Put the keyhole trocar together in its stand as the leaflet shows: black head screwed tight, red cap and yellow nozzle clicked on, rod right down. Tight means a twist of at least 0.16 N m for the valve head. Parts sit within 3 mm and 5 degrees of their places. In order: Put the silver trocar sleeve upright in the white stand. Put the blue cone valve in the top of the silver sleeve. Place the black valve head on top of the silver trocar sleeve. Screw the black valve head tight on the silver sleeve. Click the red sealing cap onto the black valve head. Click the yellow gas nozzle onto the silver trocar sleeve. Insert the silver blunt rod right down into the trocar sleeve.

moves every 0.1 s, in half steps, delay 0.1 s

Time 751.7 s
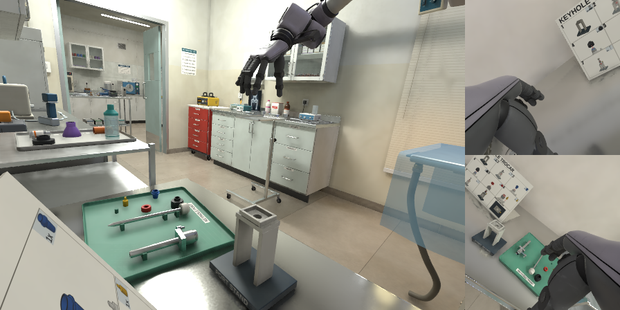C514 R520497411500600500426500433096t515488623i526605624m505606625r484606622l460602603e569431502 L611518219500600500574500567096t515512623i526395624m505394625r484394622l460398603e671468303

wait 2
Lr501511501l500502501
Lr504542494l505524507
Lr505562467l511553495
Lr503548448l512559467
Lr501520459l507536454
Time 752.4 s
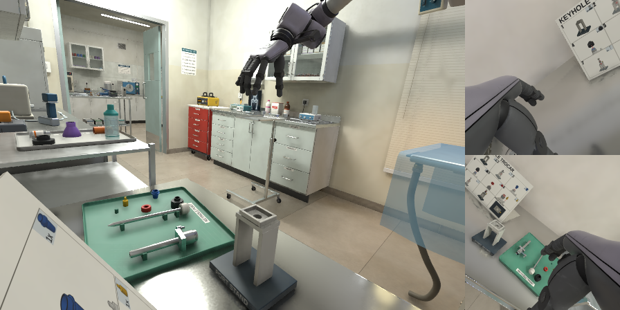C514 R520497411500600500426500433096t515488623i526605624m505606625r484606622l460602603e569431502 L611518219500600500574500567096t515512623i526395624m505394625r489458589l472454596e671468303

Lr500503479l501508467
Lr500500492l499498486
Ll500499494
L503506503503492501500t500496501i500503501m500504500
L507516508505478502500t500493501i499507501m500507500
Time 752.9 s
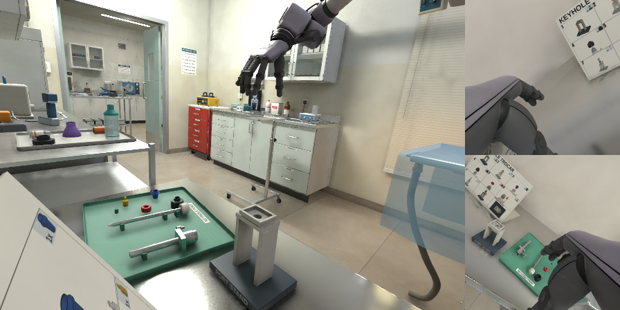C514 R520497411500600500426500433096t515488623i526605624m505606625r484606622l460602603e569431502 L611518219500600501572500569096t515511623i526395625m505395625r489460567l473462560e671468304

L510526516508460504500t500491501i499510501m500510500
L514536520510444505500t500490500i499510500m500510500
L515540524512436509500t500490500i499509500m500511500
L515540524508434510500t500490500i499509500m500511500
L511534524503436514500t500490500i499510500m500511500
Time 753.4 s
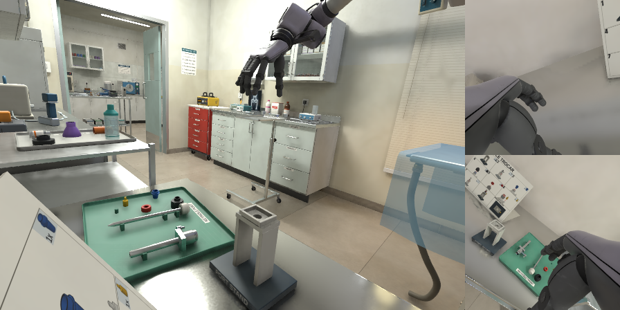C514 R520497411500600500426500433096t515488623i526605624m505606625r484606622l460602603e569431502 L614527225491599507530496595069t515495624i524412626m505412625r489460566l473463560e671473312

L509530524497436516500t500489500i499510500m500510500
L510526526494434519500t500489500i499510500m500510500
L506522528491436522500t500491500i500504500m500505500
L502520529489440528500t500497500i500505500m500504500
L499516532486442531500t500502500i500502500m500501500
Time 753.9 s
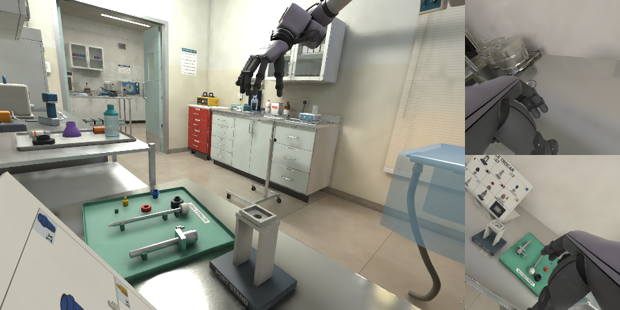C514 R520497411500600500426500433096t515488623i526605624m505606625r484606622l460602603e569431502 L615533231471595491472501596042t515481624i523424626m505424625r489460566l473463560e670477325

L500510534484446531500t500493499i499507499m500505499r500500499l500500499
L497504533484452531500t500499500i500501500m500501500l500499500
L495500527485464529500t500496500i500502500m500502500l500499500
L495500521489474521500t500502500i500498500m500499500l500500501
L498500511492484514500t500501500m500499500r500500501
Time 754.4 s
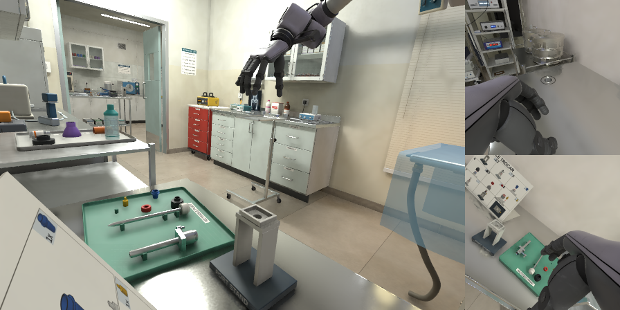C514 R520497411500600500426500433096t515488623i526605624m505606625r484606622l460602603e569431502 L614534237457583466439501579036t515479624i523428626m505427625r489460566l473462559e670480335

L498500505
hold
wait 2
B500498500
B501493499
B501486498
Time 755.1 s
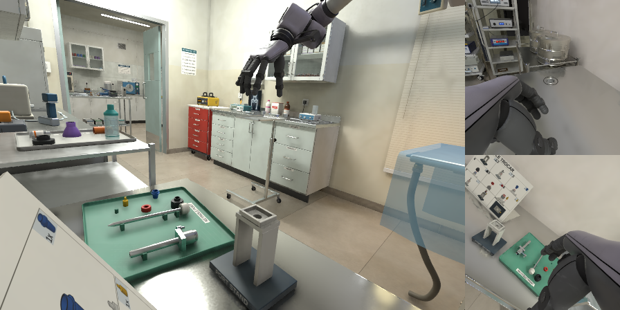C514 R520497411500600500426500433096t515488623i526605624m505606625r484606622l460602603e569431502 L614534239455581462435500576038t515480624i523426625m505426625r489460566l473462560e669480338

B502479497
B502472497
B503466496
B504460495
B504454495
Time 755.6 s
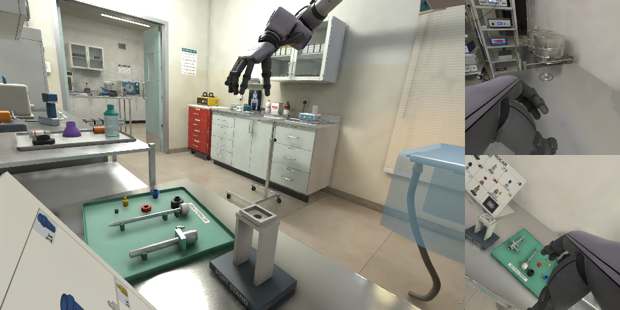C514 R511497421500600500425500434096t515488623i526605624m505606625r484606622l460602603e561431511 L603534247455581462436500577038t515480624i523426625m505426625r489460566l473462560e659480346

B504450494
B505444493
B505440493
B505437493
B506434492
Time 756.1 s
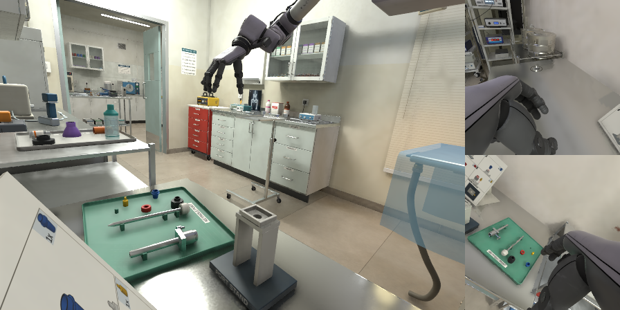C514 R490497444500600500424500435096t515488623i526605624m505606625r484606622l460602603e543431533 L578534268454581463438500578038t515480624i523426625m505426625r489460566l473462560e637480365

B506430491
B506428491
B506429491
B506429492
B506428492
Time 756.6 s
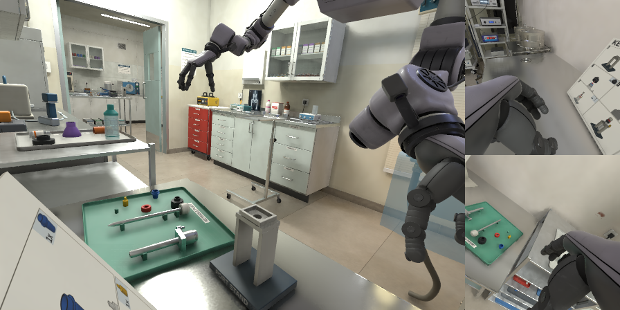C514 R465497475500600500422500438096t515488623i526605624m505606625r484606622l460602603e520431562 L547534297453581465440500580038t515480624i523426625m505426625r489460566l473462560e609480392

B506430491
B506432491
B505434492
B505437493
B505440493
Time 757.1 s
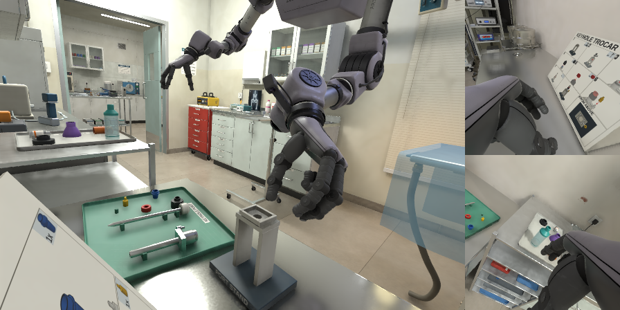C514 R437497510500600500420500441096t515488623i526605624m505606625r484606622l460602603e494431598 L513534329452581467443500582038t515480624i523426625m505426625r489460566l473462560e576480424

B505443493
B504449494
B504454494
B504460495
B503466496
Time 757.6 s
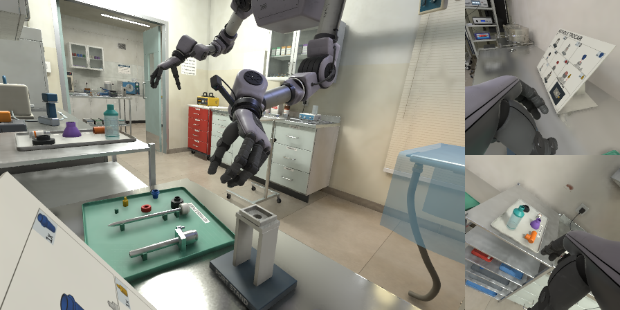C514 R419497534500600500418500443096t515488623i526605624m505606625r484606622l460602603e479431620 L491534352451581468445500584038t515480624i523426625m505426625r489460566l473462560e557480444

B502472497
B502479497
B502486498
B501493499
hold
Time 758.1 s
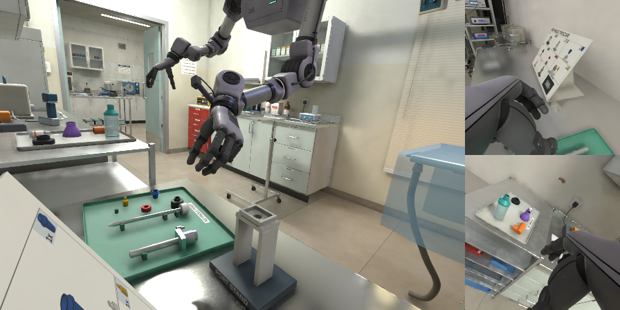C514 R412497545500600500418500443096t515488623i526605624m505606625r484606622l460602603e473431628 L481534361450581468446500584038t515480624i523426625m505426625r489460566l473462560e550480452

hold
hold
hold
hold
R500504500e500504500 L500504500
R500516500e500516500 L500516500e500516500
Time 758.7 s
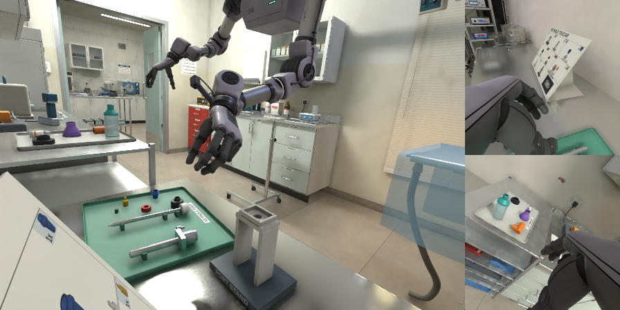C514 R412497545500600500418500443096t515488623i526605624m505606625r484606622l460602603e473431628 L481534361450581468446500584038t515480624i523426625m505426625r489460566l473462560e550480452

R500532500e502536499 L500532500e500532500
R500546500e515562495 L500546500e499542498
R499552498e526578489 L500550500e499542498
R499548498e518566491 L500548500e499540498
R500544500e504546499 L500544500e500542500
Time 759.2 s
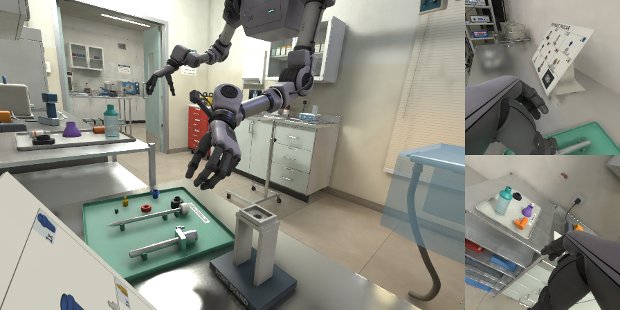C514 R412506545500600500418500443096t515488623i526605624m505606625r484606622l460602603e476444627 L481543362451581468446500584038t515480624i523426625m505426625r489460566l473462560e550488452

R500540500e496536501 L500540500e500542500
R500540500e498538501 L500540500e500542500
R500542500e500540500 L500542500e500542500
R500538500e491530503 L500538500e501542502
R500526500e471498513 L500526500e503540503
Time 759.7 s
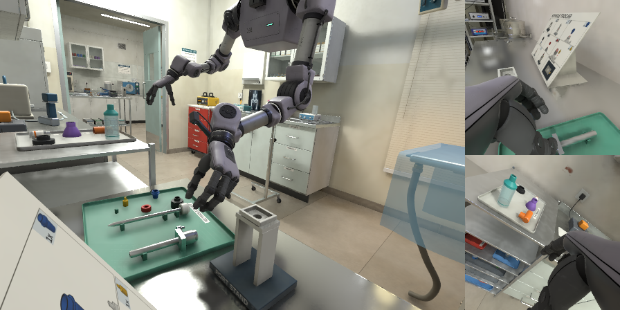C514 R412518545500600500418500443096t515488623i526605624m505606625r484606622l460602603e477456627 L481555361451581468446500584038t515480624i523426625m505426625r489460566l473462560e550499452

hold
hold
hold
hold
hold
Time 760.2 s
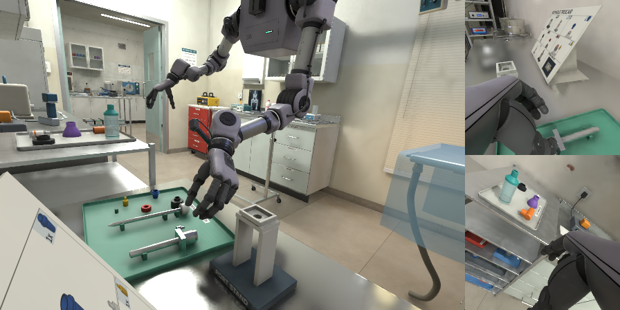C514 R412521545500600500418500443096t515488623i526605624m505606625r484606622l460602603e473455628 L481558361450581468446500584038t515480624i523426625m505426625r489460566l473462560e550504452

L496526499
L494550500500498500500
L496552501
L498544501
L502540499
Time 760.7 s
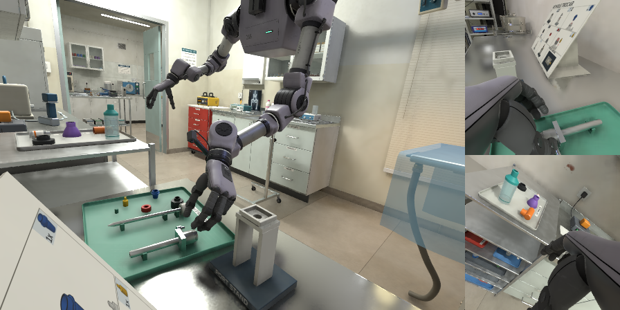C514 R412521545500600500418500443096t515488623i526605624m505606625r484606622l460602603e473455628 L480566362451581468445500584038t515480624i523426625m505426625r489460566l473462560e547504450

L503538501
L501528502
L499520503
L500510500
L500504500
